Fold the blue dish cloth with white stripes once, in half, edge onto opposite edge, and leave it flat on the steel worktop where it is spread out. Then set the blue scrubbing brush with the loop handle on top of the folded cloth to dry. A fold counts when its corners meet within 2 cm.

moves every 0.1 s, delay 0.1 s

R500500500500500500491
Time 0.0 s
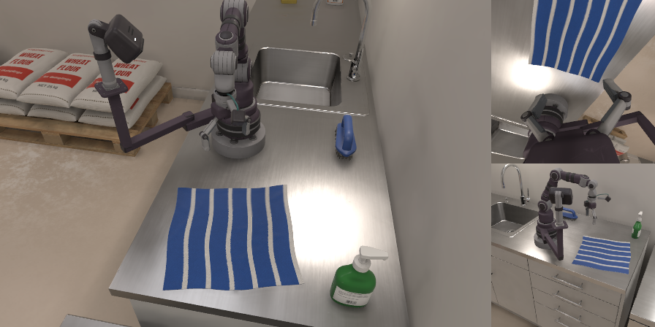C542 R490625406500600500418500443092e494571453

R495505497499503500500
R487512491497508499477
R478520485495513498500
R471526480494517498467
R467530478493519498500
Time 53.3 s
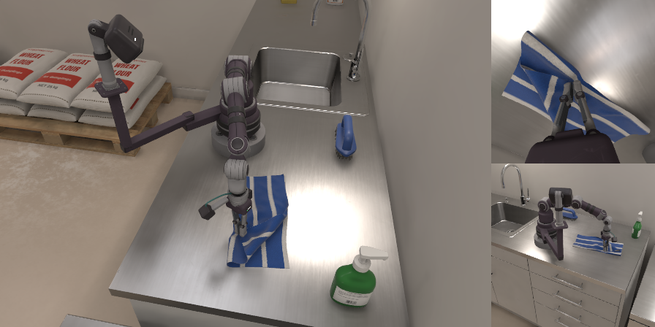C542 R498673382505600497420506560002e494604426

hold
hold
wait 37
R504493496499501499500
R508485493499503498500
R511481491498503498500
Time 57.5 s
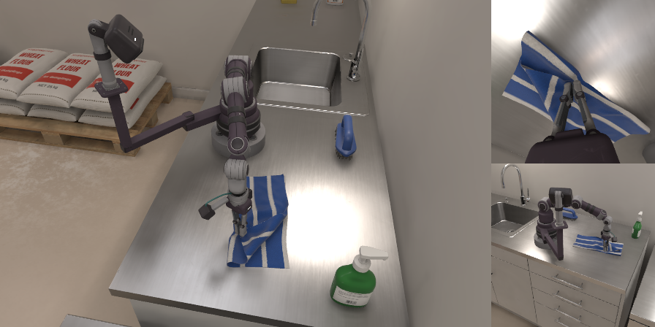C542 R498672382505600497420506560002e495604426

R509483493499503498500
R506489495499502499500
hold
hold
hold
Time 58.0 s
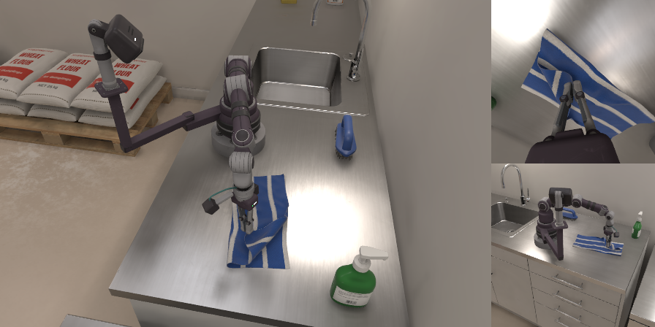C542 R502666379507600495423509563002e496603427

hold
hold
hold
hold
hold
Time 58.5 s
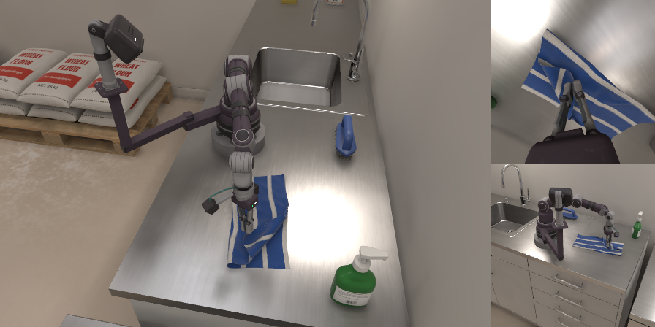C542 R502666379507600494423509563002e496603427

hold
hold
hold
hold
hold
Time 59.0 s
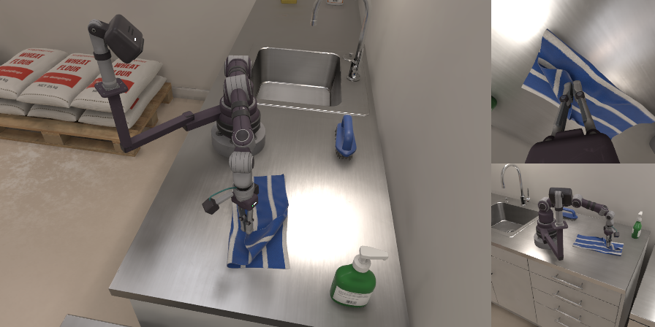C542 R502666379507600494423509563002e496603427

hold
hold
hold
hold
hold
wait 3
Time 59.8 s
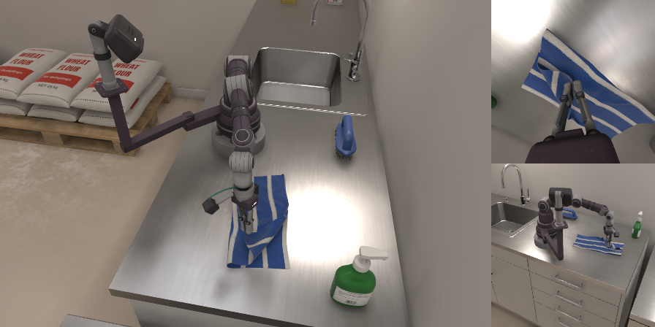C542 R502666379507600494423509563002e496603427

hold
hold
hold
hold
hold
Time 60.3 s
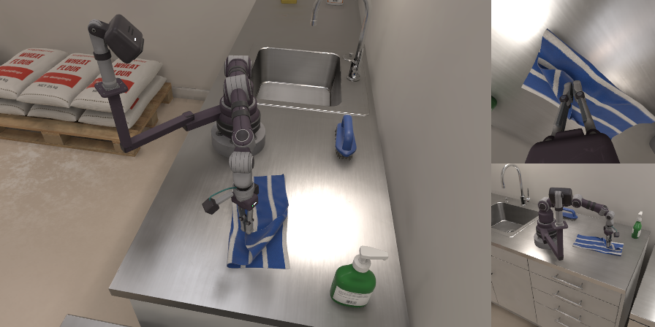C542 R502666379507600494423509563002e496603427

hold
hold
hold
hold
hold
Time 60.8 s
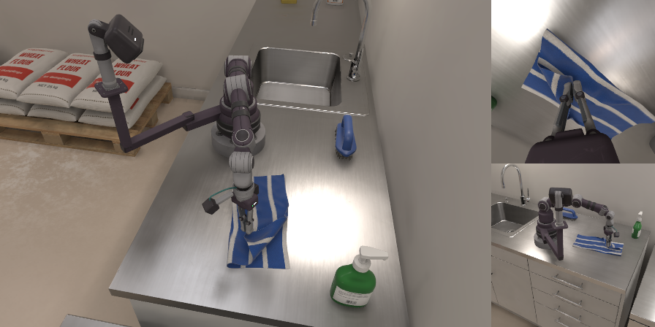C542 R502666379507600494423509563002e496603427

hold
hold
hold
hold
hold
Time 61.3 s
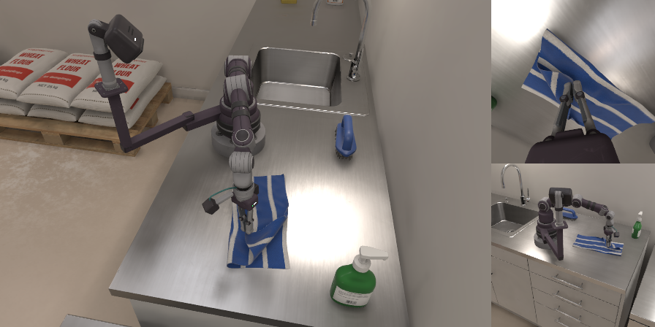C542 R502666379507600494423509563002e496603427

hold
hold
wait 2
R507497495495501495500
R513493489489502490500
R518491484485503487500
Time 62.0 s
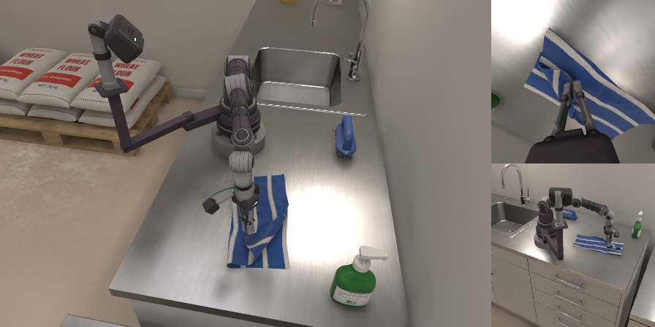C542 R503665378510599491424513563002e496603427

R520492482484503486500
R520495483484502486500
R518497484484502486500
R517501486484502485500
R516504486484501485500
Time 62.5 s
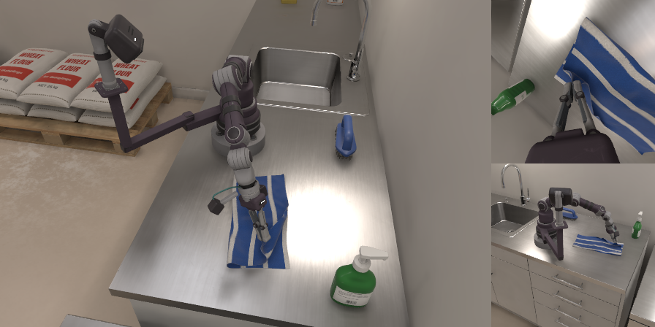C542 R512663371530590467432544559002e490599428

R515506487484501485500
R514508488485501485500
R515511488488501488500
R516514487492501492500
R515515487
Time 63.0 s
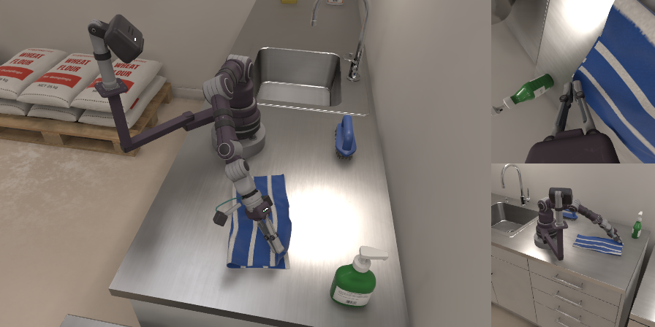C542 R519666365546573449445569548002e485605428

R513515489
R508511493
hold
hold
hold
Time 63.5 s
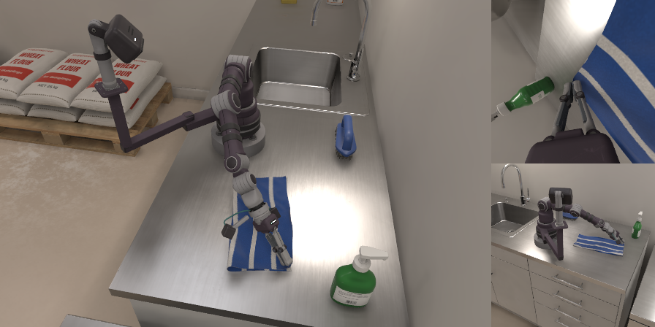C542 R523671361548571447447571547002e489613426

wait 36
R501499499500500500510
R502497498500500500514
R503495497
R503494497500500500515
R503494498
R501493500500500500506
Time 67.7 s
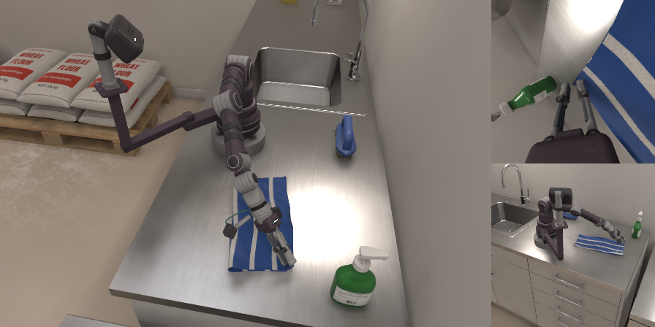C542 R524670361548571448447571547016e490613426

R499487505
R496481511
R496479513
R496481512
R498488508
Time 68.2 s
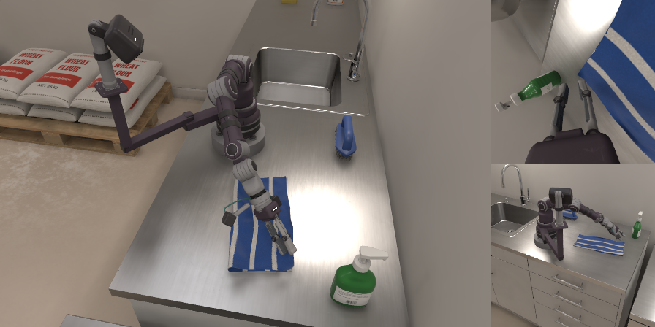C542 R523663364547571447447571547018e487605427

hold
hold
hold
R505492509501498502503e497490504
R511483519502496504506
R517473530504495507500
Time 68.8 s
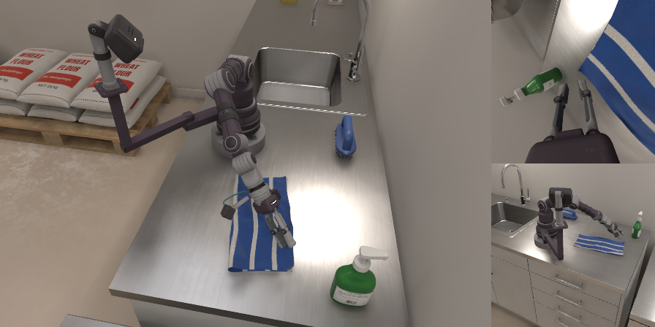C542 R523660366547571448446570547018e486601428

R520467537505493508507
R524466544506492509500
R526468548507492510504
R528475552507492511500
R530483554507492511504
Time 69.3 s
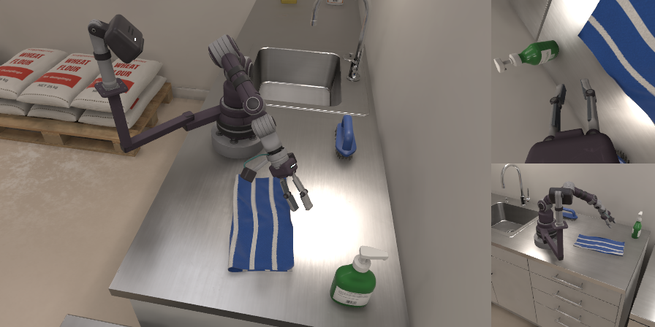C542 R532646383543580458434560545031e489584437

R531492556507492510500
R531497557507492510504
R531499557507491510500
R531500557507491510504
R531500557507492510500
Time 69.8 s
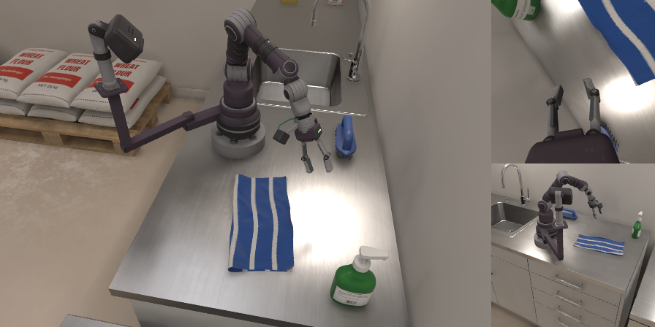C542 R545642408533590471420543541038e498574447

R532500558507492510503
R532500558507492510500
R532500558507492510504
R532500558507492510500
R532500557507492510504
